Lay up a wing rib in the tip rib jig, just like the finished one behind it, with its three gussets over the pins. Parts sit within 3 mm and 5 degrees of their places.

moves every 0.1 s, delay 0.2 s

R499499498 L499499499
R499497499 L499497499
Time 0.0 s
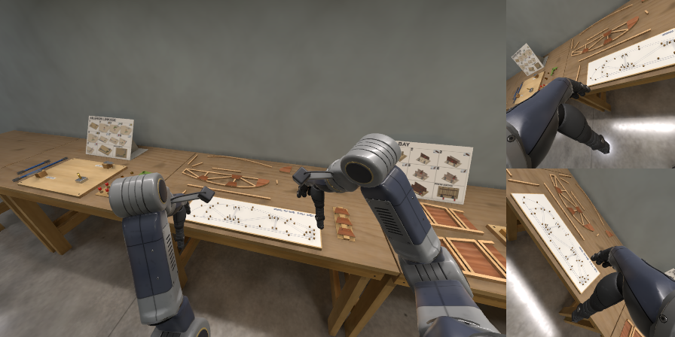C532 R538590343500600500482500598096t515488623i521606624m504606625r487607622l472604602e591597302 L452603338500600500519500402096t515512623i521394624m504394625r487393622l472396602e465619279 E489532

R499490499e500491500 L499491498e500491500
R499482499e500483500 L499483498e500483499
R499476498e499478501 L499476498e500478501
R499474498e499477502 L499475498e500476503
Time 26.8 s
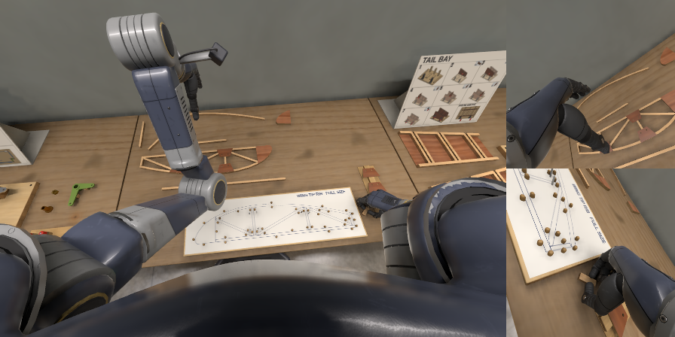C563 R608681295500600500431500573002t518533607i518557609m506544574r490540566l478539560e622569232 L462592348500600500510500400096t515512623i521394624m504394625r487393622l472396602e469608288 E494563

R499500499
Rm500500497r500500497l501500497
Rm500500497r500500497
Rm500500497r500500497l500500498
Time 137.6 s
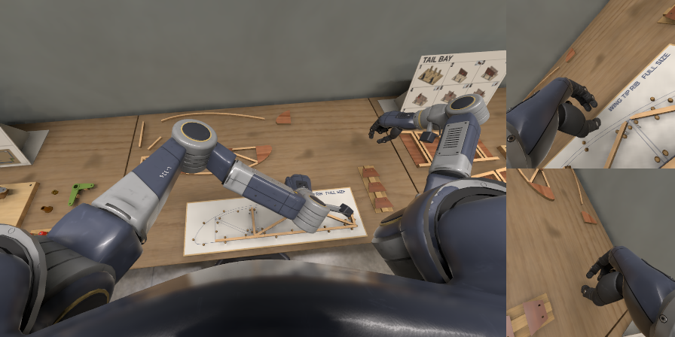C563 R615644353500600500429500570006t515532624i516562626m506544575r490540566l479539560e601607271 L534657306499600503491503400019t515471625i523436626m507436626r490460566l479461559e460586307 E494563

L455500519500490500500
L456499519500490501500e463495502
L456499519500490501500
L457499521500490500500e463493499
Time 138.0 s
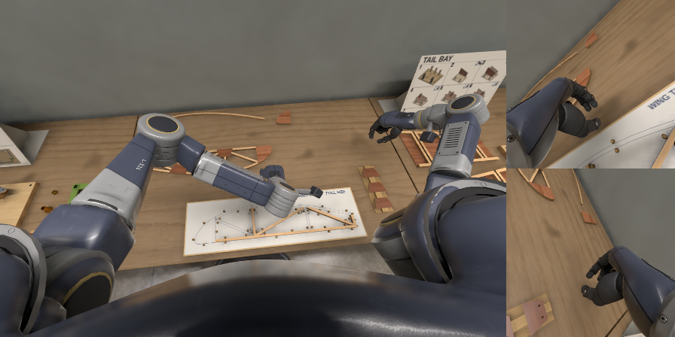C563 R615644353500600500429500570006t515532624i516562626m506544575r490540566l479539560e602607271 L514658314500600502505502400019t515471625i523436626m507436626r490460566l479461559e442585309 E494563

L457499521500490500500
L456499520500490500500e464492495
L455501520500490500500
L455502521500491500500e467492491
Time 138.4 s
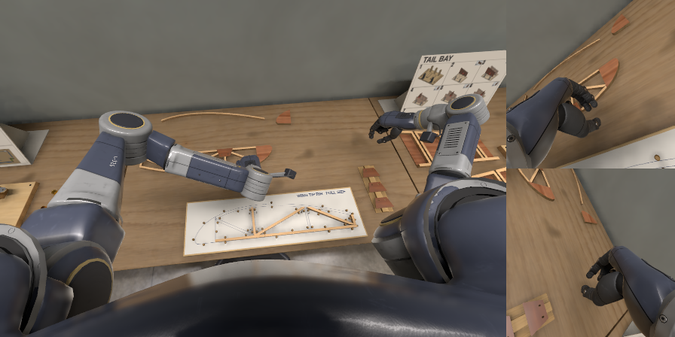C563 R615644353500600500429500570006t515532624i516562626m506544575r490540566l479539560e602607271 L496657324499600502520502402019t515471625i523436626m507436626r490460566l479461559e426582307 E494563

L455501520500491500500
L455500520500490500500e470490488
L454501520500490500500
L453501521500490500500
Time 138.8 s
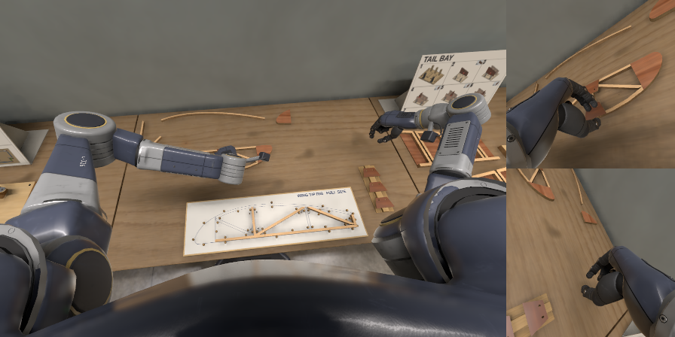C563 R615643353500600500429500570006t515532624i516562626m506544575r490540566l479539560e602606271 L476658333499600502534502406019t515471625i523436626m507436626r490460566l479461559e411578302 E494563

L454500519500490500500e477491487
L455499518500490500500
L456499517500490500500
L456499517500491500500e484493488
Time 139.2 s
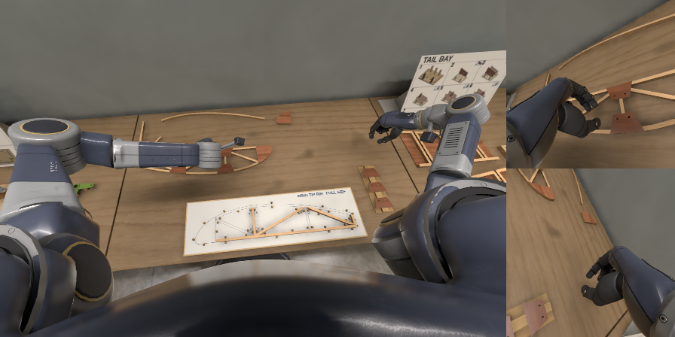C563 R615644353500600500429500570006t515532624i516562626m506544575r490540566l479539560e602607271 L456659343499600501548501412019t515471625i523436626m507436626r490460566l479461559e400574296 E494563

L454498518500491500500
L454498520500490500500e488493490
L455499520500490500500
L455500521501490500500e494497495
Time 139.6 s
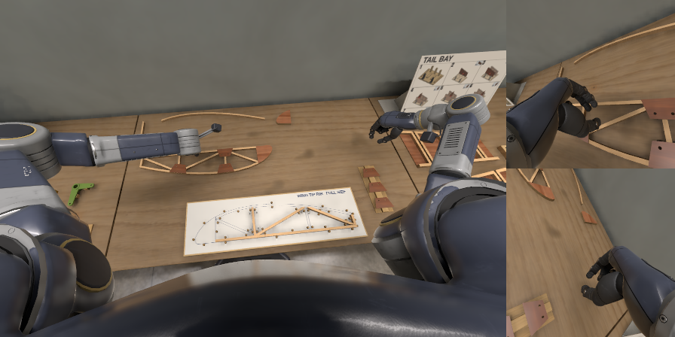C563 R615644353500600500429500570006t515532624i516562626m506544575r490540566l479539560e602607271 L436658351499600500561501421019t515471625i523436626m507436626r490460566l479461559e393571290 E494563

L455500520501490500500
L455500519500490500500
L456501519500490500500e500501500
L456502519500491500500
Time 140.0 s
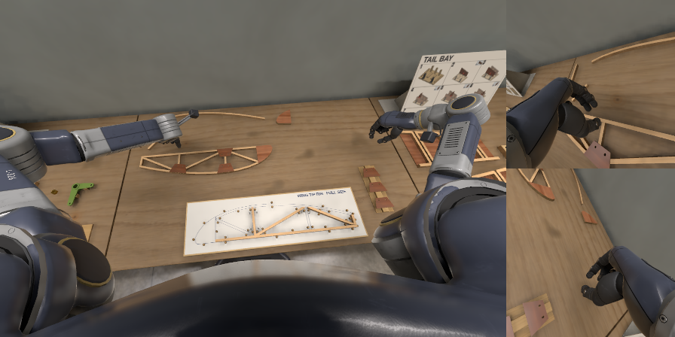C563 R615643353500600500429500570006t515532624i516562626m506544575r490540566l479539560e602607271 L416658361499600500572501431019t515471625i523436626m507436626r490460566l479461559e390571288 E494563

L456500520500491500500
L460506517500491500500e509507507
L467516514501492501500
L479521509501495501500
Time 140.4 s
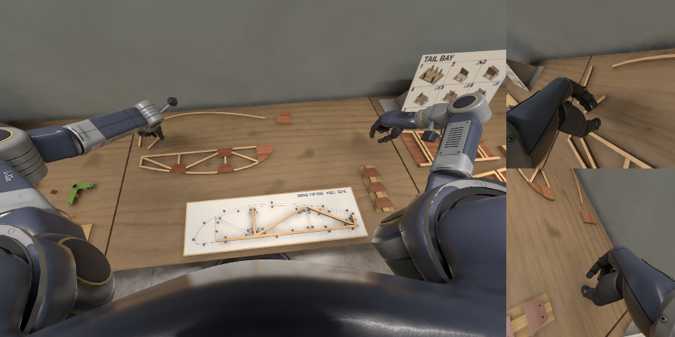C563 R615643353500600500429500570006t515532624i516562626m506544575r490540566l479539560e602606271 L397659370500600500581500442019t515471625i523436626m507436626r490460566l479461559e392572289 E494563

L491520504
L498513501
L501506499
hold
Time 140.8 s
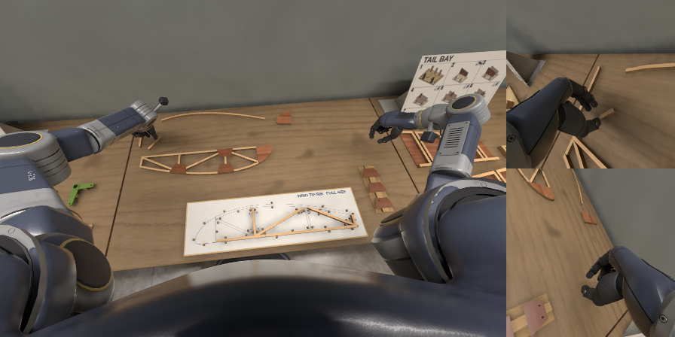C563 R615643353500600500429500570006t515532624i516562626m506544575r490540566l479539560e602607270 L389668374500600500585500447019t515471625i523436626m507436626r490460566l479461559e397579291 E494563

L500499498
hold
hold
L500502499t500501500i500499500m500499500
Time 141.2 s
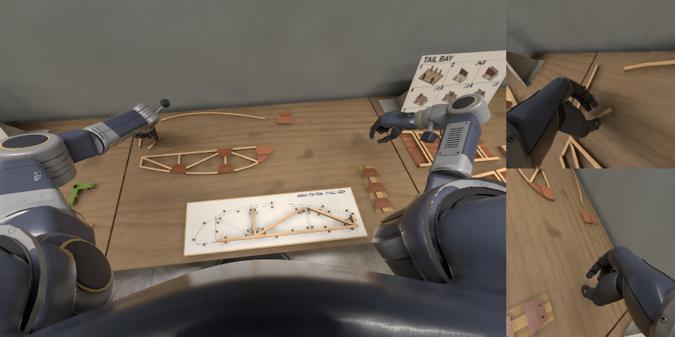C563 R615643353500600500429500570006t515532624i516562626m506544575r490540566l479539560e602607271 L390669374499600500585501447019t515471625i523436626m507436626r490460566l479461559e397579291 E494563

L499504499
L499507499
L499510499
L499512498
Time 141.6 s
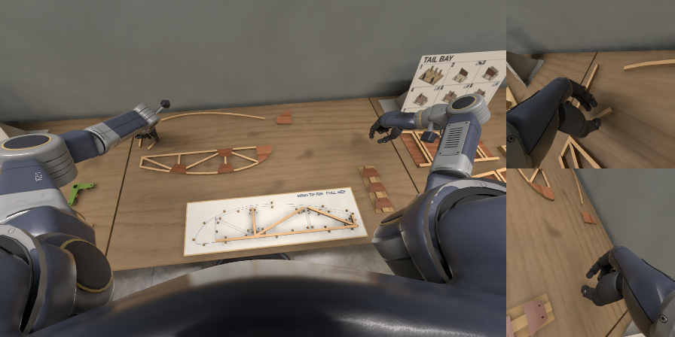C563 R615643353500600500429500570006t515532624i516562626m506544575r490540566l479539560e602607270 L389670374499600500585501447021t515471625i523435626m507435626r490460566l479461559e398580292 E494563

L498511498
L499509498
L499505498
L499502499
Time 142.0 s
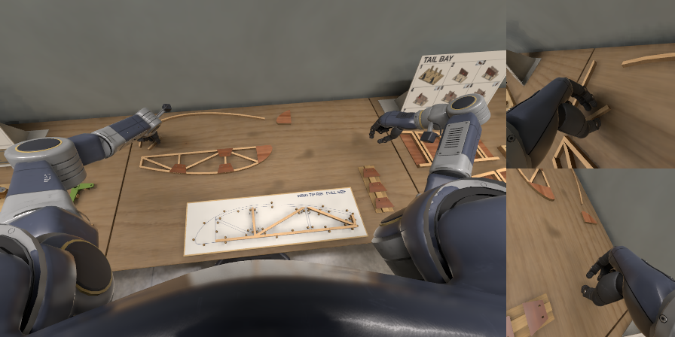C563 R615643353500600500429500570006t515532624i516562626m506544575r490540566l479539560e602607270 L389675374499600500585501447021t515472625i523435626m507435626r490460566l479461559e400584292 E494563

hold
L500500498500500499500
hold
hold
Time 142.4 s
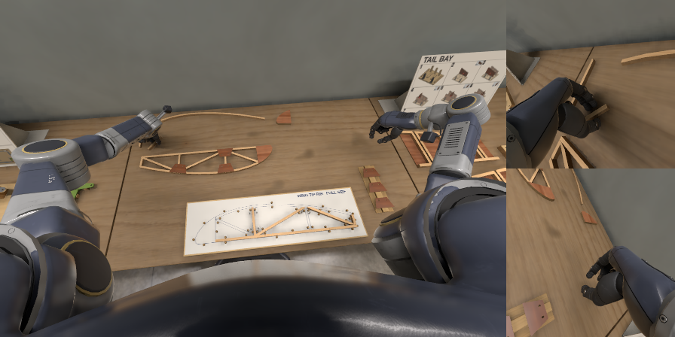C563 R615643353500600500429500570006t515532624i516562626m506544575r490540566l479539560e602607271 L389676374499600500585501447021t515472625i523435626m507435626r490460566l479461559e400584292 E494563

hold
hold
L500500499
Lt499501500
Lt499501500
Lt499501499
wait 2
Lt500496501i500506500m500506500
Lt501497501
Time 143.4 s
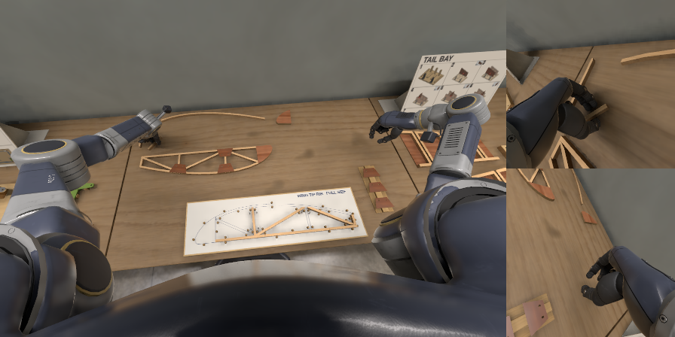C563 R615643353500600500429500570006t515532624i516562626m506544575r490540566l479539560e602607271 L389676374500600500585500447022t514472624i523435626m507435626r490460566l479461559e400584292 E494563

Lt501496500i500507499m500506499
Lt500494500i500507500m500506500
L500500499i500506500m500505500
Lt500495500i500506500m500505500
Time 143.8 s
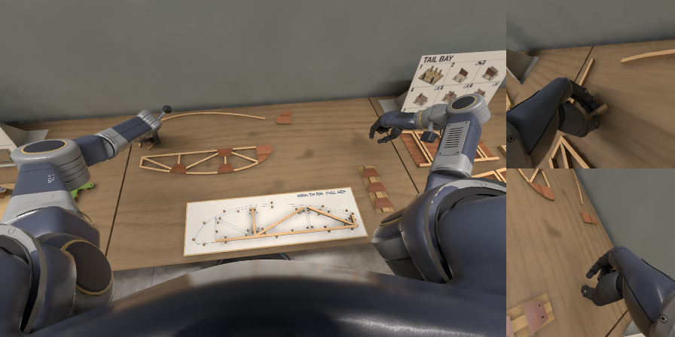C563 R615643353500600500429500570006t515532624i516562626m506544575r490540566l479539560e602607271 L389676374500600500585500447010t515468625i524443626m507443625r490460566l479461559e400584292 E494563

Lt500498499i500503499m500501499
Lt501493497i499503498m499503498r500500499l500500499
Lt501490497i499504498m499504498r500500497l500500497
L500496499e500495503
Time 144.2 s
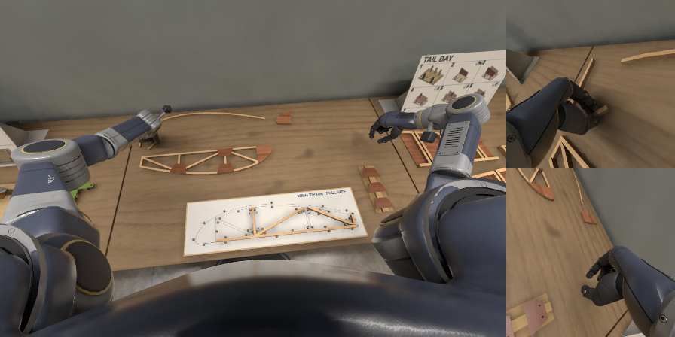C563 R615643353500600500429500570006t515532624i516562626m506544575r490540566l479539560e602607271 L389676374500600500585500447005t514466624i524446626m507445625r490460566l479461559e400584292 E494563

L500487499r500500497l501500497
L500474499i499505498m500504498r500500497
L501462497500501500500l501499498
L510463492500505500500r500500497l500500498e482476492
